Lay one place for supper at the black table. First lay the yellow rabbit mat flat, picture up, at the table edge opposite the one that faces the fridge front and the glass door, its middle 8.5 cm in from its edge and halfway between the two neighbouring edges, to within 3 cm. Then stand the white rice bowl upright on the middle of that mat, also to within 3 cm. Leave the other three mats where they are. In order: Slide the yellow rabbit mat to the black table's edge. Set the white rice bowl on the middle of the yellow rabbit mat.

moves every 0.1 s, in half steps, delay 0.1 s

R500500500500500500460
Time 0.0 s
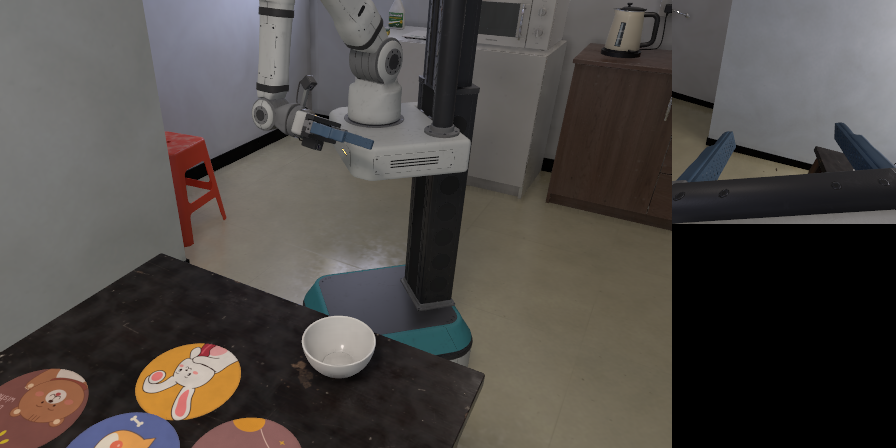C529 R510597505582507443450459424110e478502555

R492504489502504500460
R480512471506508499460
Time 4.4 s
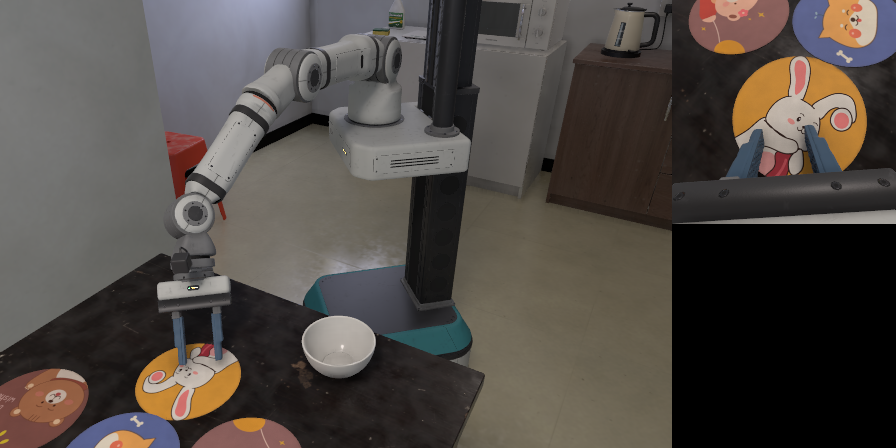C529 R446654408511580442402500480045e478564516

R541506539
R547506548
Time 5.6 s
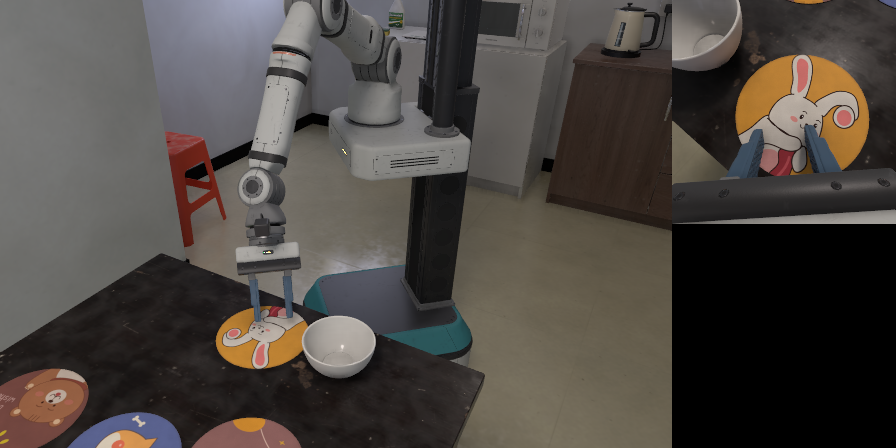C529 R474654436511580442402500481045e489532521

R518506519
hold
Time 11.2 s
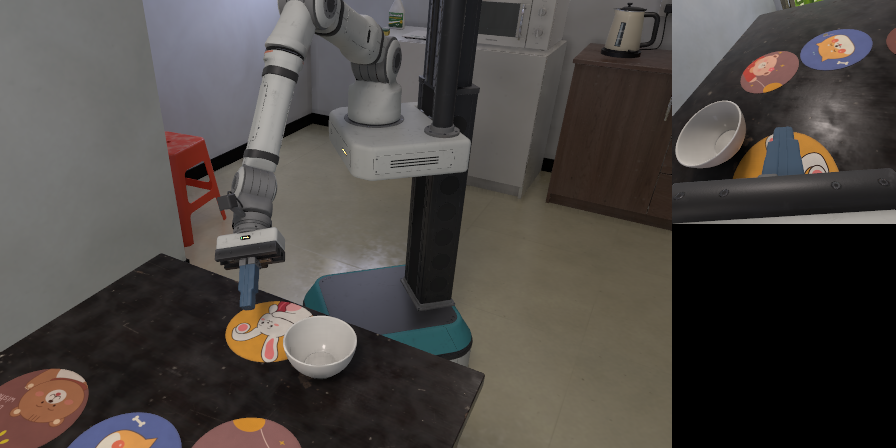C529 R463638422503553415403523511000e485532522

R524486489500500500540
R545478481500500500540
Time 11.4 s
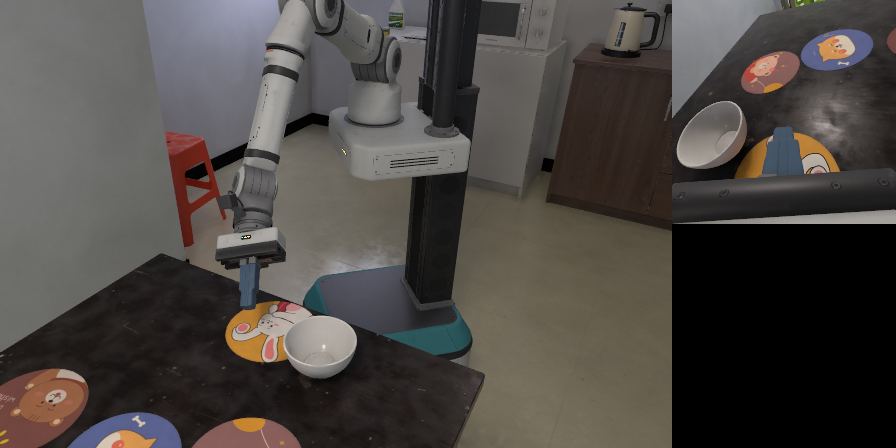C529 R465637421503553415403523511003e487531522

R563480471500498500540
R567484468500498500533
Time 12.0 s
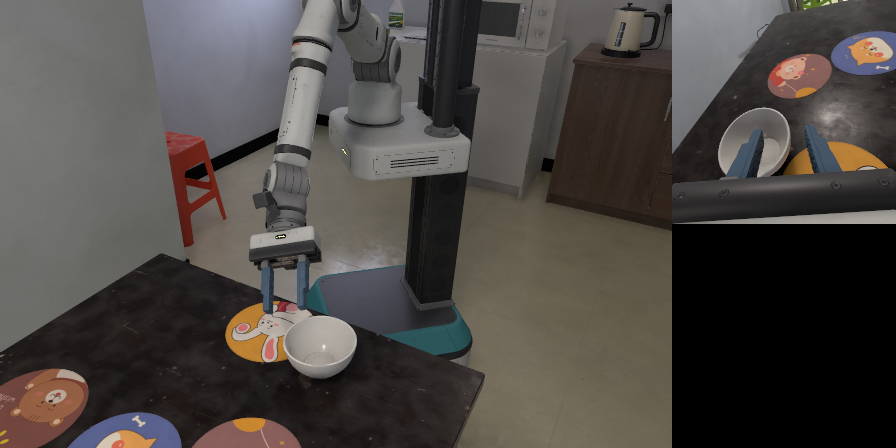C529 R480633414504553415403523510045e496529520

hold
hold
R500514492
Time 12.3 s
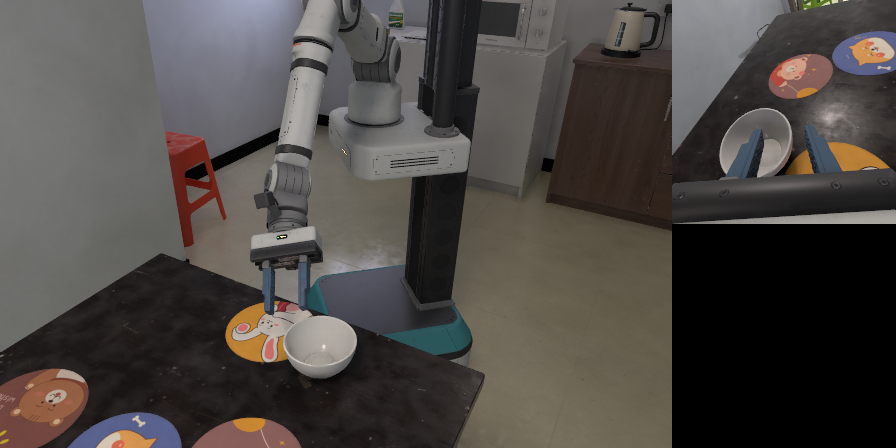C529 R480633414504553415403523510045e496529520

R502530481
R502546471
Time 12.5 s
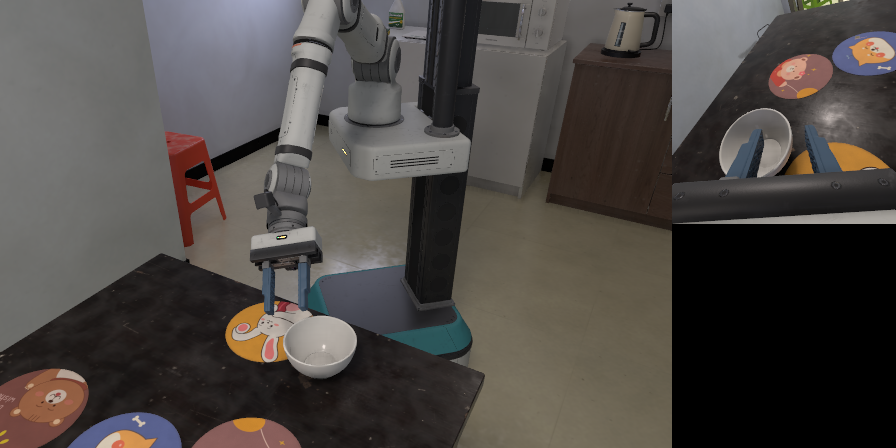C529 R480635413504553415403523510045e496532518

R503550467
R504544469
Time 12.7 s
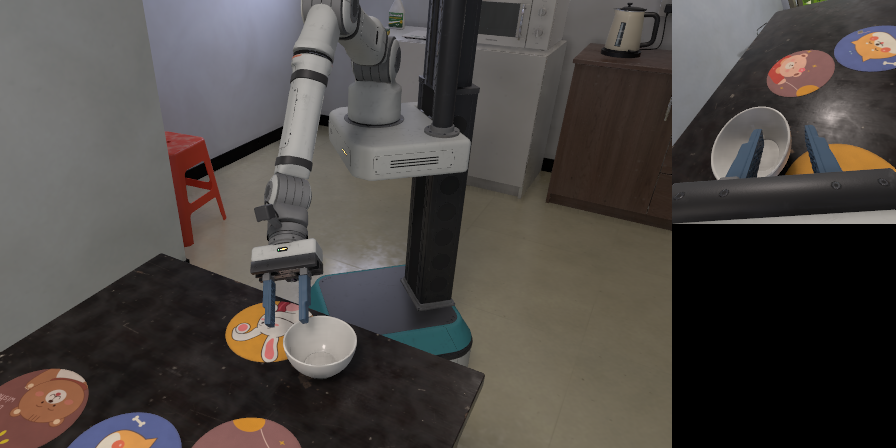C529 R480641408504553415403523510045e496538515

R503534475
R502526481
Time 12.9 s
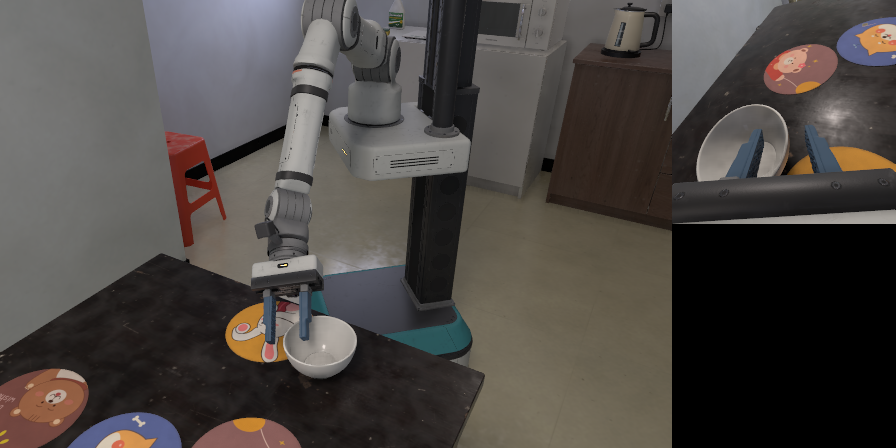C529 R481645406504553415403524510045e496543513

R501522484
R500512490
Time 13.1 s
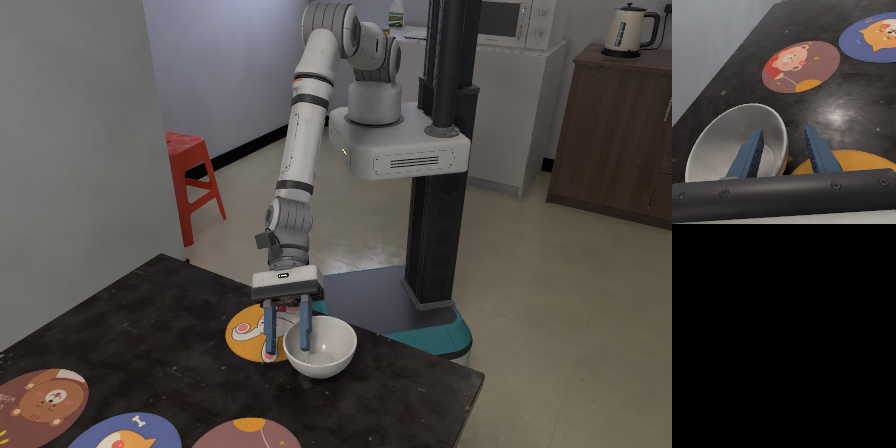C529 R481647404504553415403524510045e496546512

R499504496
R500498500
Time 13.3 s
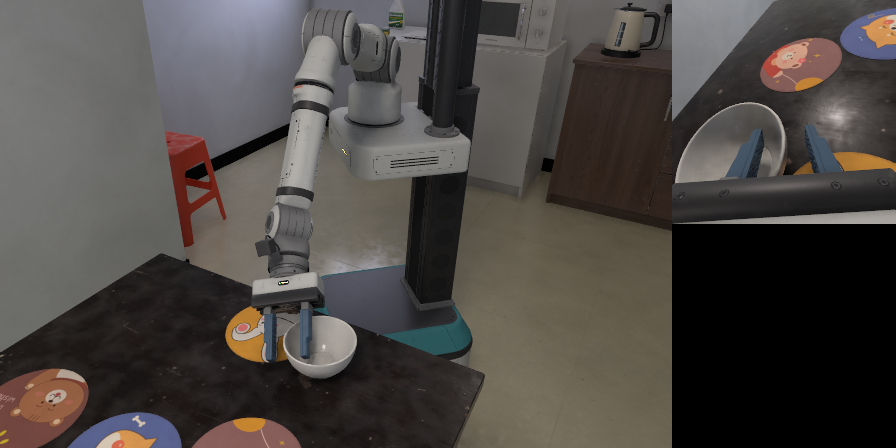C529 R481648403504553415403523510045e496547512

R500500500500500500460
R500500500500500500460
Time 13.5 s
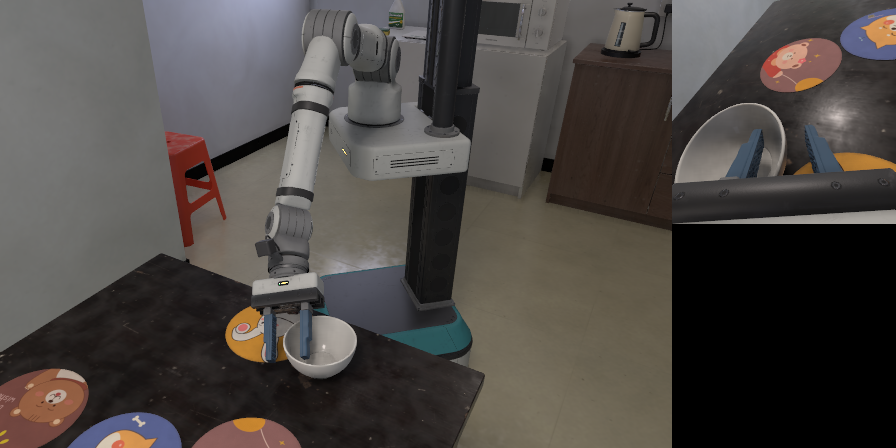C529 R481648403504553415403523510045e496547512

R500500500500500500460
hold
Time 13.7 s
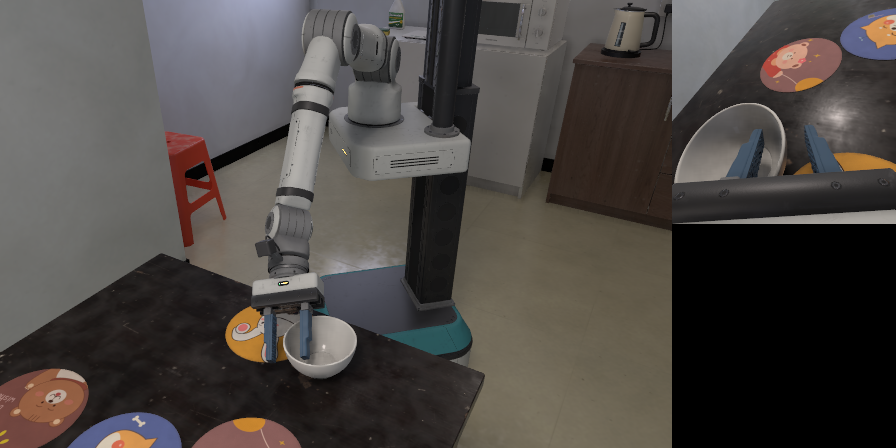C529 R481648403504553415403523510035e496547512

R500498500500500500465
hold
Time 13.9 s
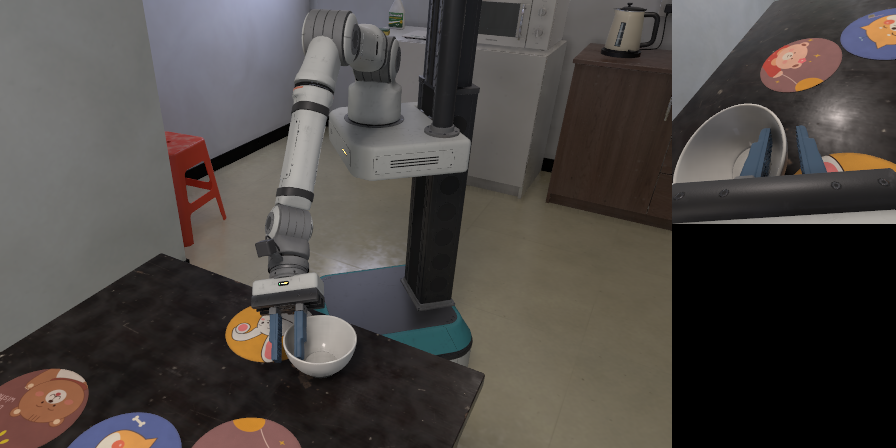C529 R481648403504553415403523510019e496547512

hold
hold
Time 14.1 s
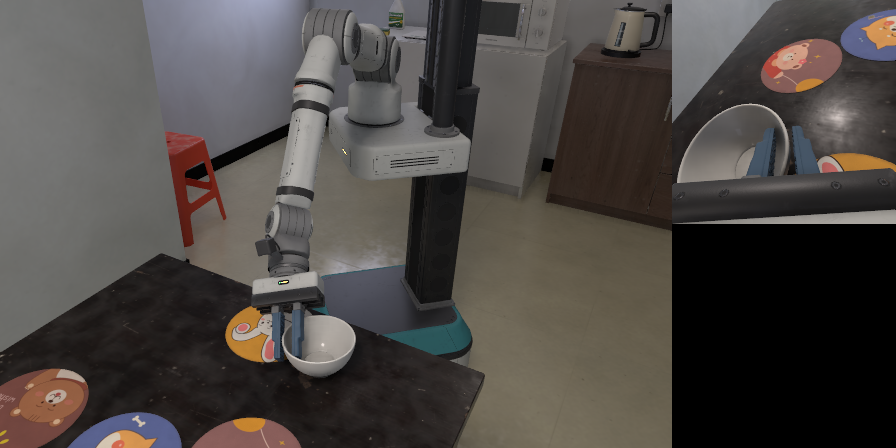C529 R481648403504553415403524510017e496547512

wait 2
R498488502
R495472505500502500500
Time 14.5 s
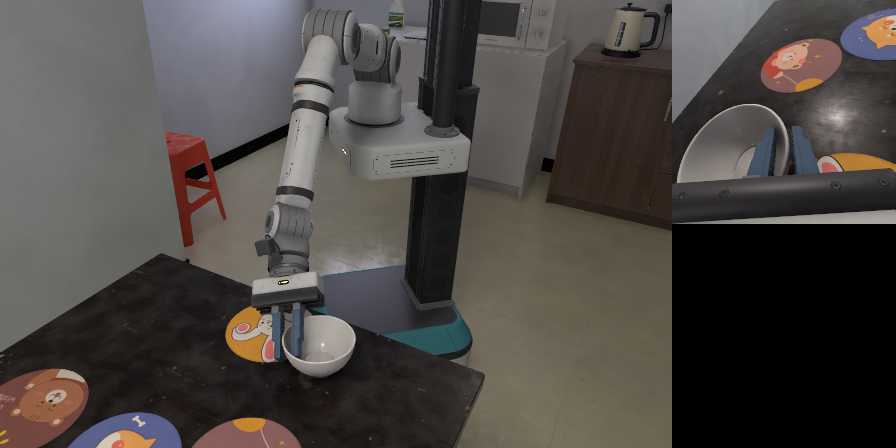C529 R481648403504553415403524510017e496546512

R486454513
R479448525500504500500
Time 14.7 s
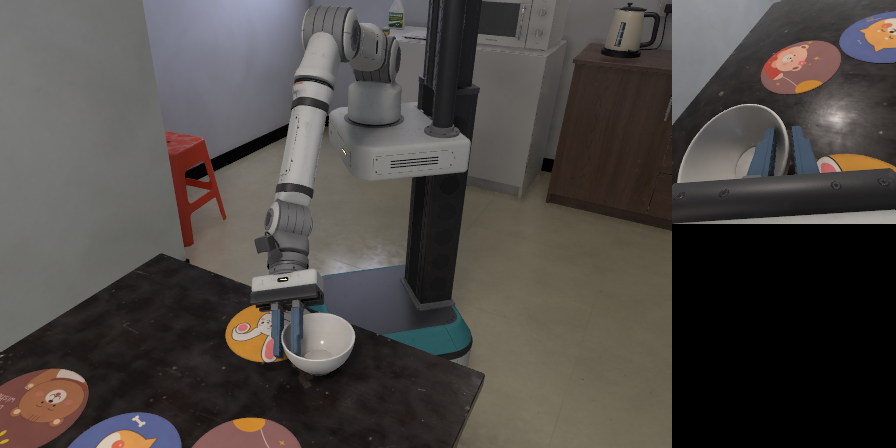C529 R480645404503553415403523511017e496542514

R463458540500508500500
R451472551500510500500
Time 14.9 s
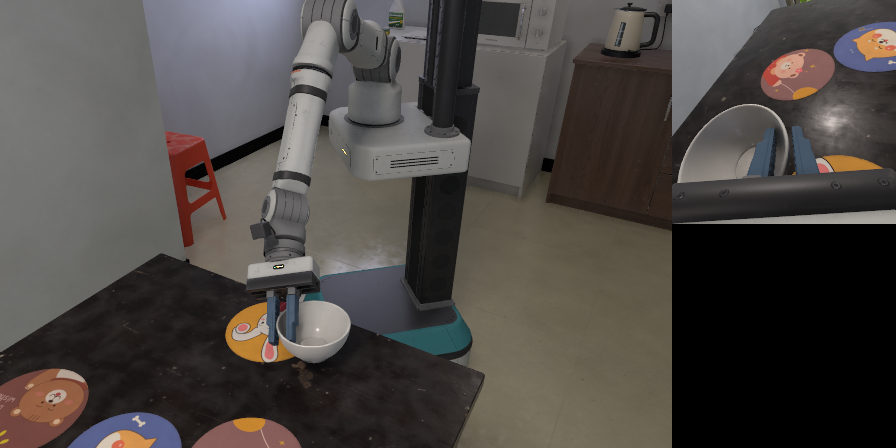C529 R476638408501553415404523514017e495537516

R441488561500510500500
R438498564500510498500
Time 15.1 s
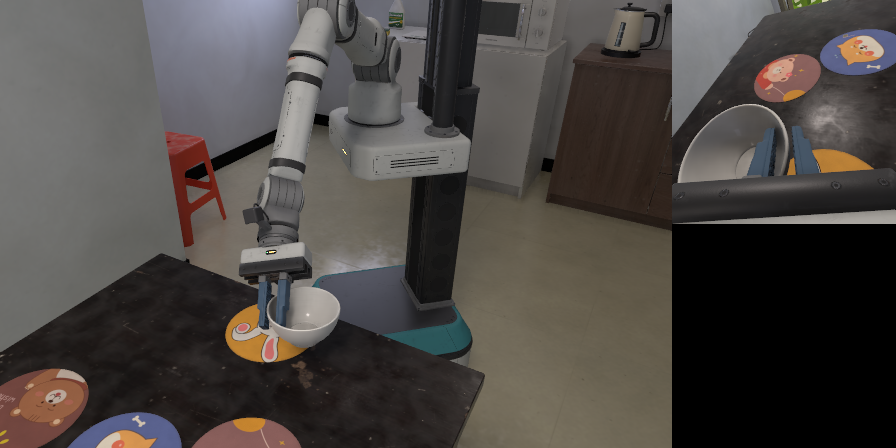C529 R471637413498553415404523516017e492533519

R443506559500510498500
R453512549500508500500
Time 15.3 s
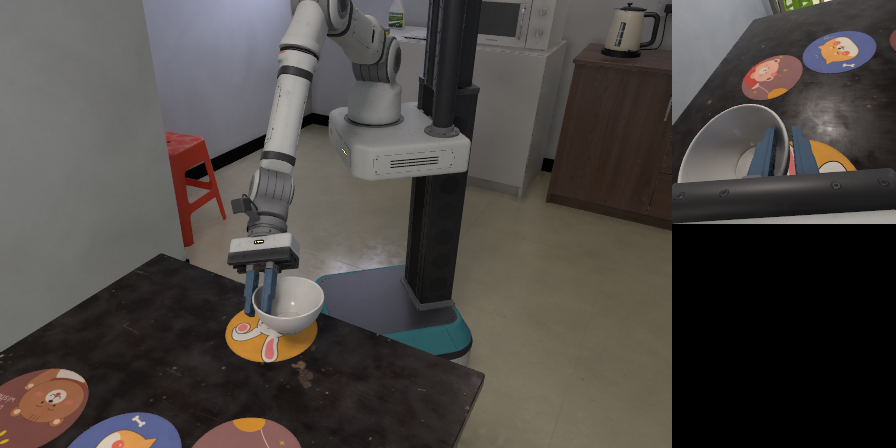C529 R465637420496553415405524520017e488531522

R468514535500506500500
R479514525
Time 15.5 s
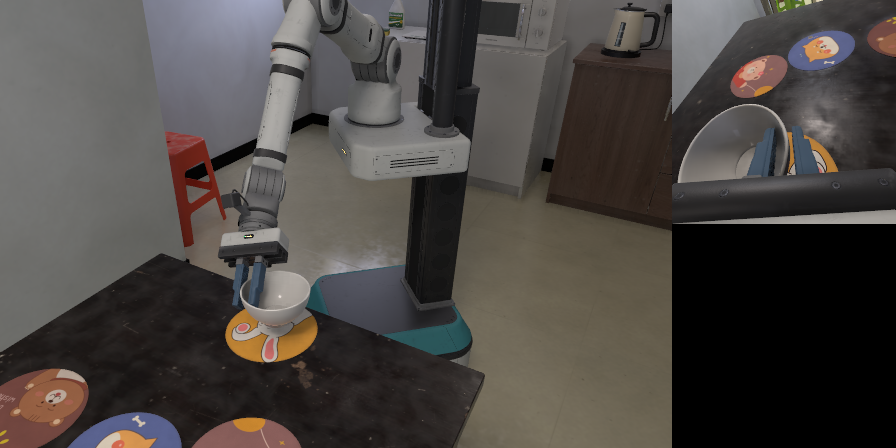C529 R460639425493553416405523522017e486531523

R490508512
hold
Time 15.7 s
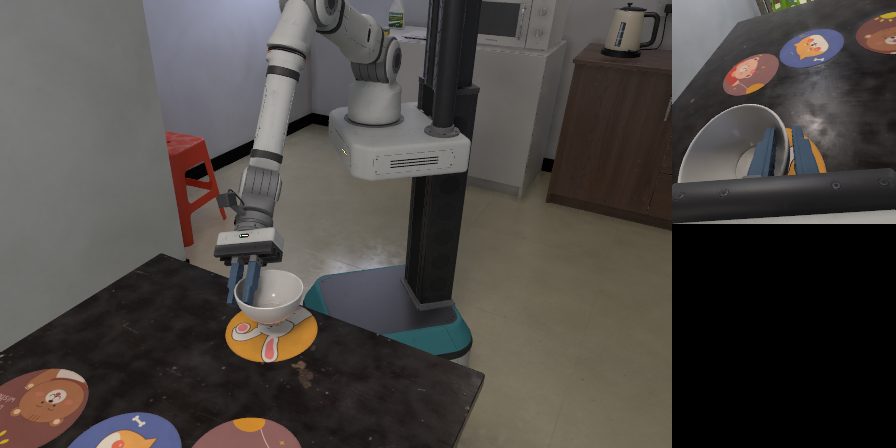C529 R458640427493553416406524523017e485531523

R500498500
R500498500
R500500500
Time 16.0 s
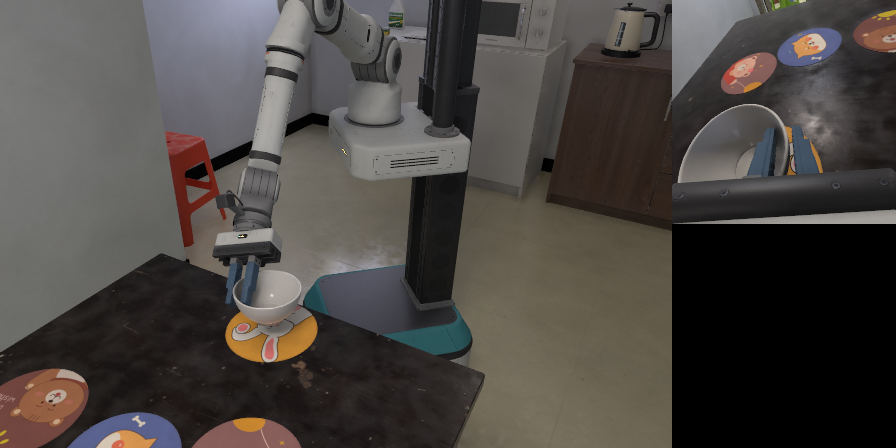C529 R458640427493553416406524523017e485531523

R500512502
R502522502
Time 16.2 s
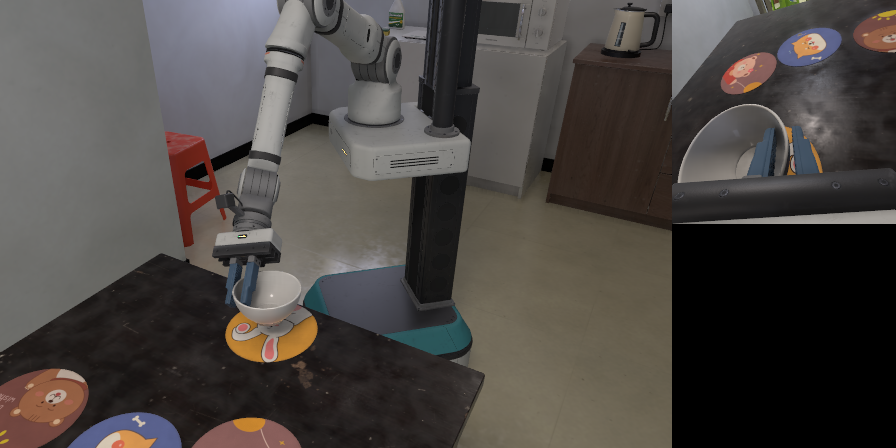C529 R458642427493553416406524523017e485532523

R502526502
R502522500
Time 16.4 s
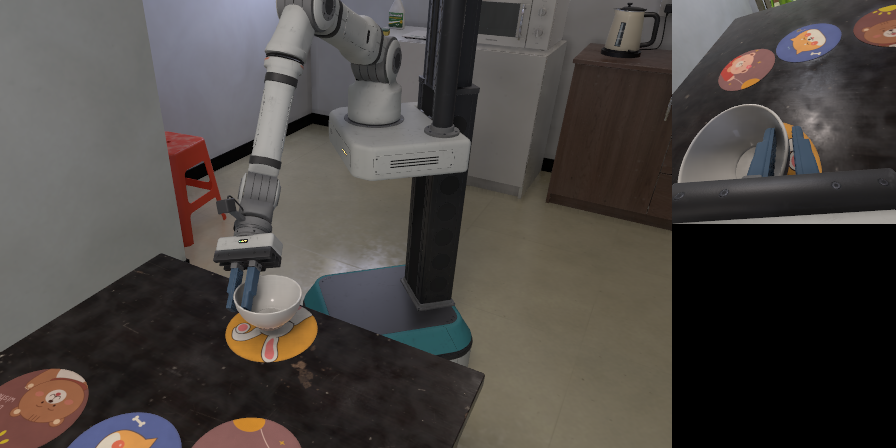C529 R458645427493553416406524523017e484534522

R502518500
R500516500
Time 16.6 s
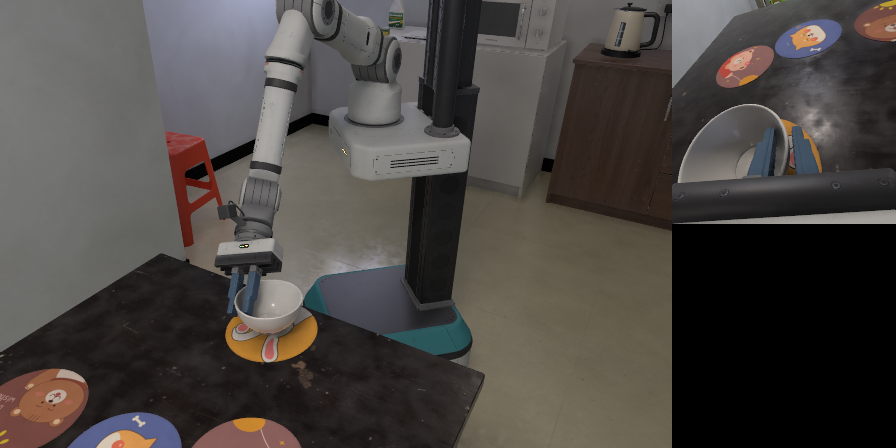C529 R458647427493553416406524523017e484536521

R500508502
hold
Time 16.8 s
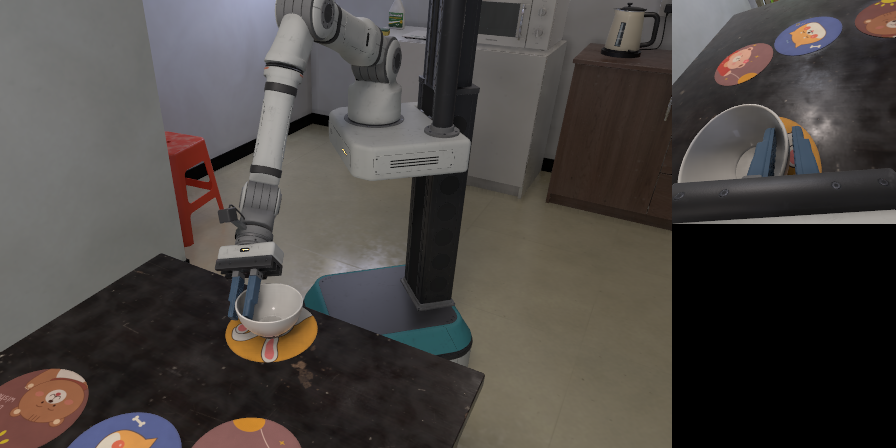C529 R458647427493553415406524523017e484537521

hold
R500502502500500502528
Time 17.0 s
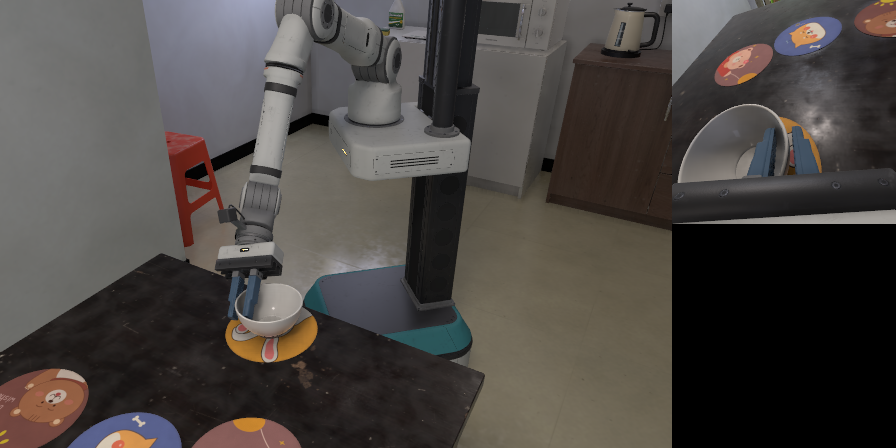C529 R458647427493553415406524523017e484537521

hold
hold
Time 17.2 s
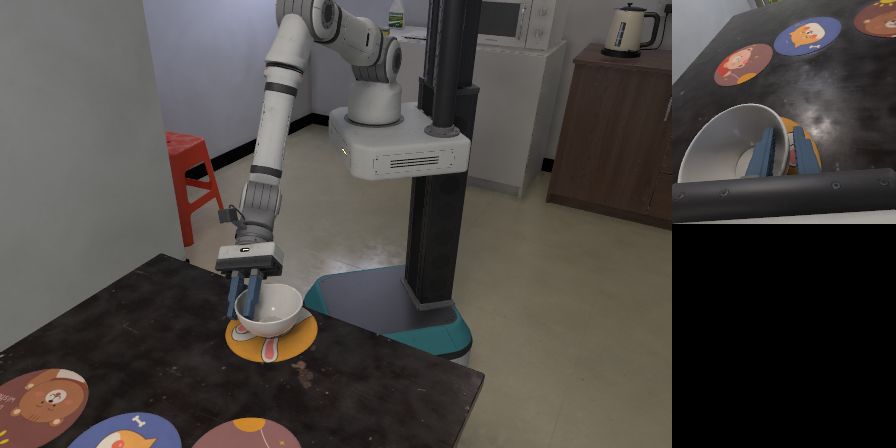C529 R458648427492553415406524523029e484537521

hold
hold
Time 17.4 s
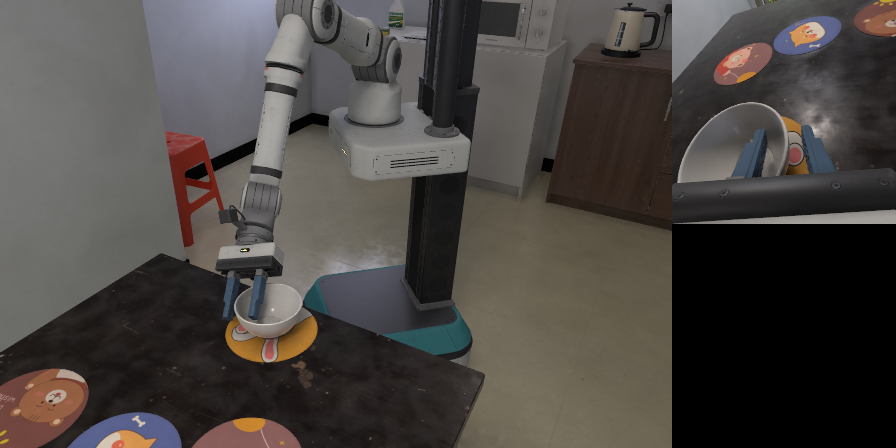C529 R458648427492553416406523523045e484537521

R500500500
R500492502
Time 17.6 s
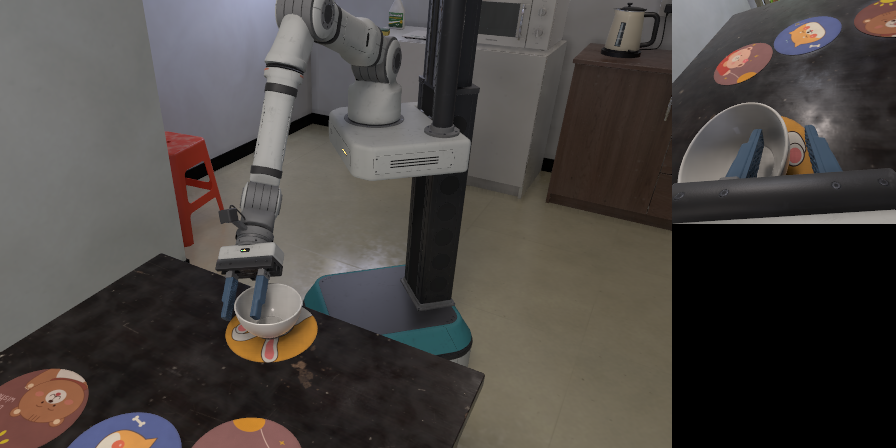C529 R458648427492553415406523523045e484537521

R502474508
R501454516
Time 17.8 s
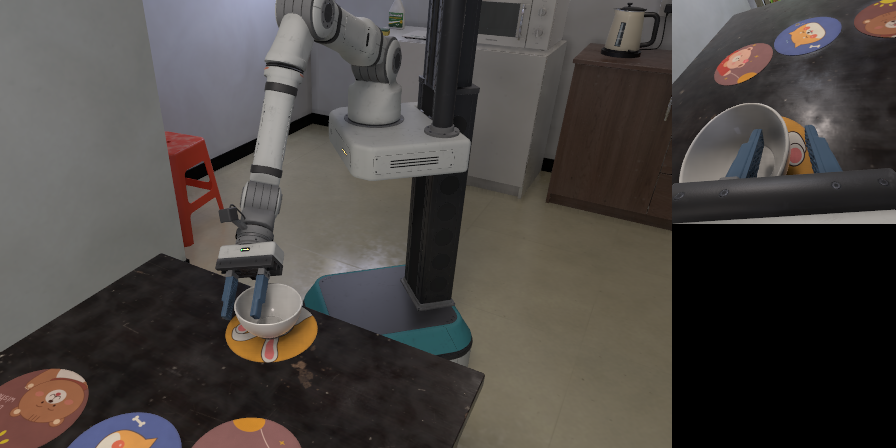C529 R459644428492553415406523523045e484535522

R502442522
R504434528500500500540
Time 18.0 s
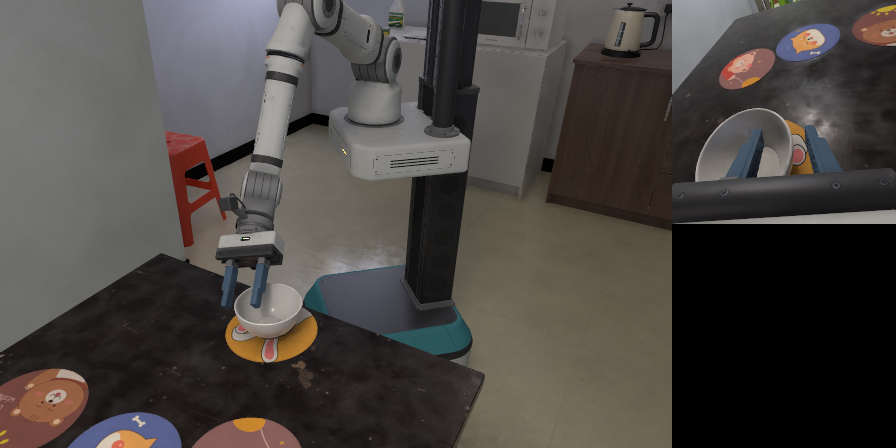C529 R459640430492553415406523523045e485529524

R503428534500500500540
R504426540500500500540
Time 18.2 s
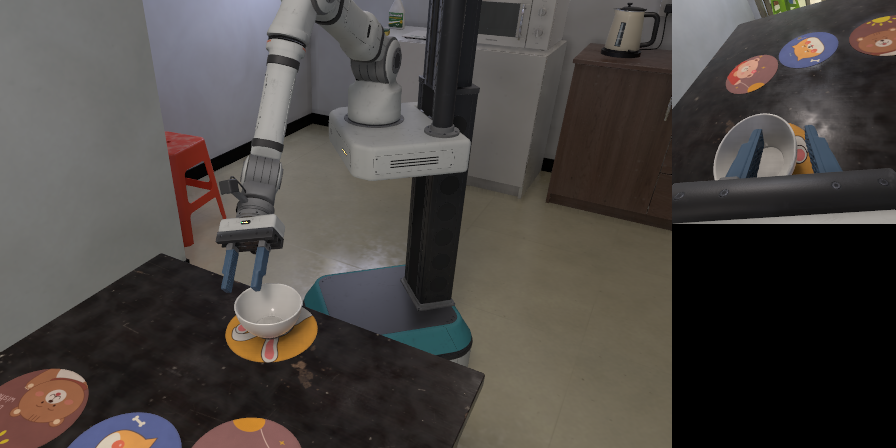C529 R459632433492553415406523523051e486522528

R505428542500500500540
R503438536500500500540
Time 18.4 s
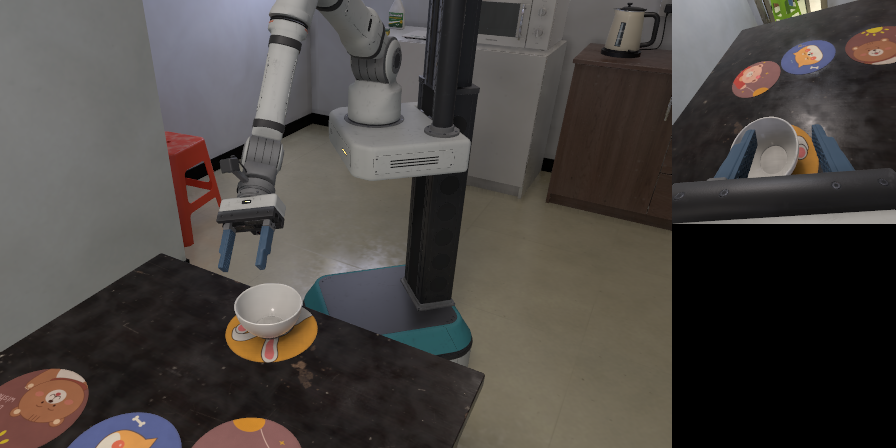C529 R460623439492553415406523523074e488515533

R501454526502500500540
R501474516502500500532
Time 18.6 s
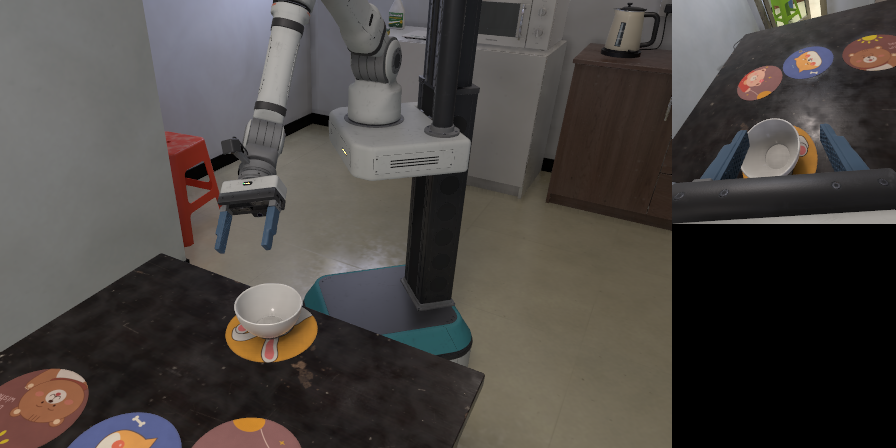C529 R460619441492553416406523524087e489510537

hold
hold
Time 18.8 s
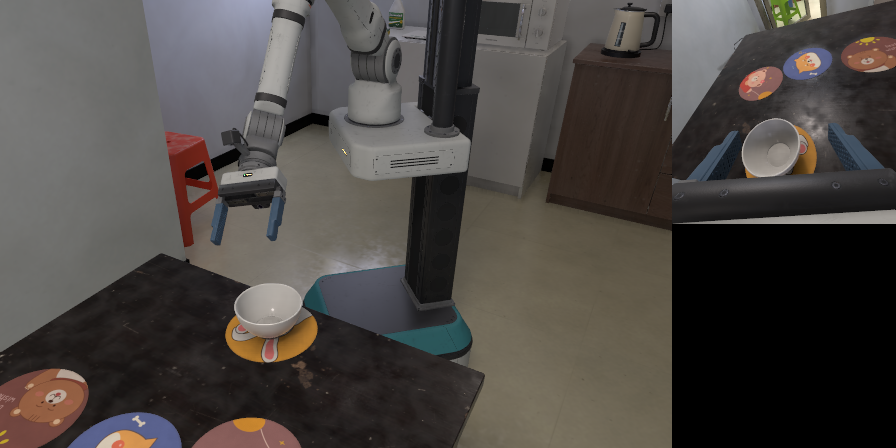C529 R460618442492553416406523524105e489509538

hold
hold
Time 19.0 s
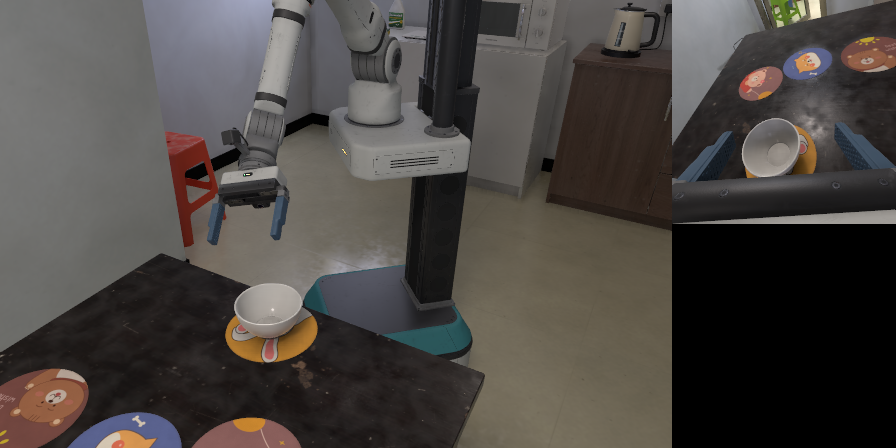C529 R460618442492553416406523524110e489509538

hold
hold
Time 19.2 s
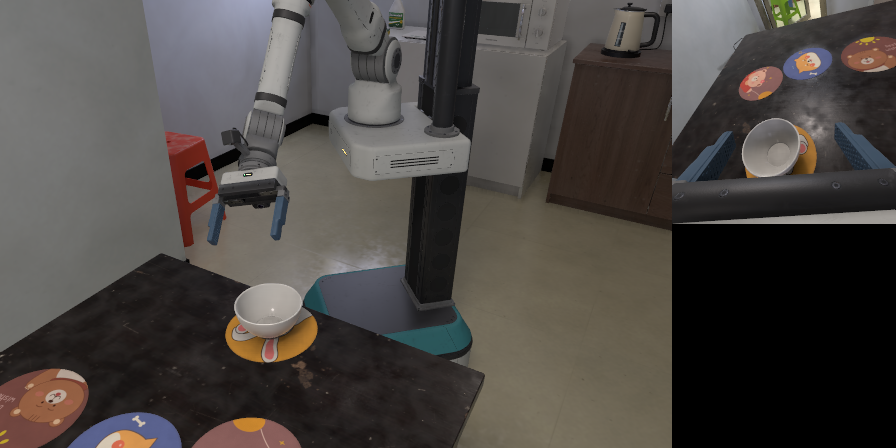C529 R460618442492553416406523524110e489509538

hold
hold
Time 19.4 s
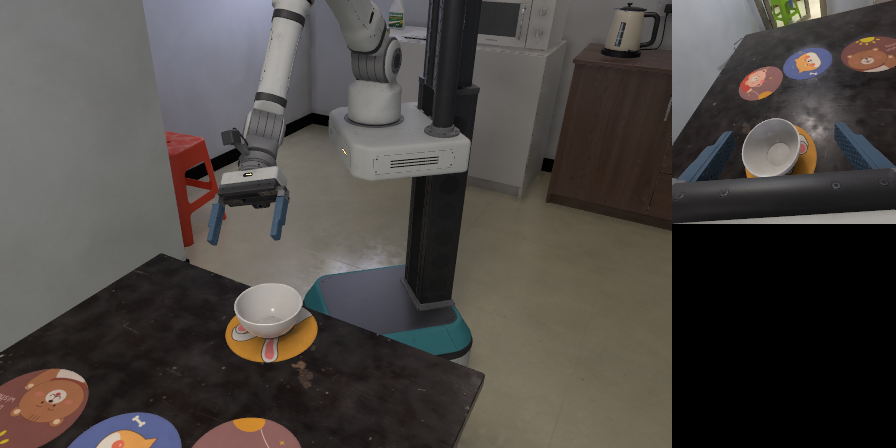C529 R460618442492553416406523524110e489509538

hold
hold
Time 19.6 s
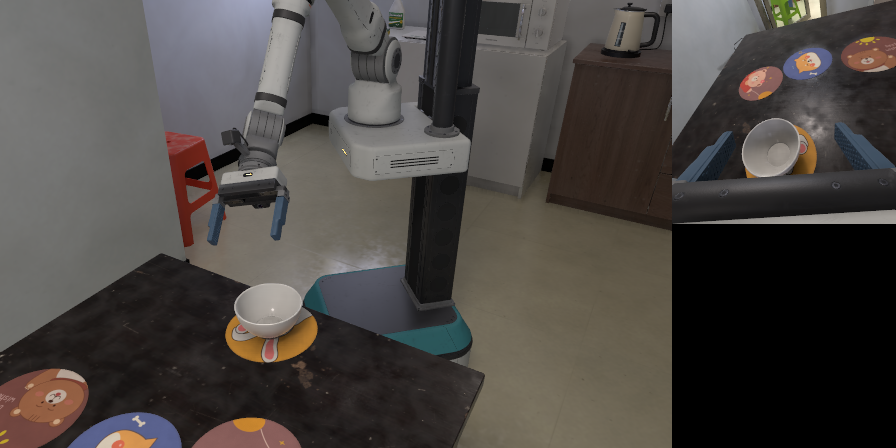C529 R460618442492553416406523524110e489509538

done
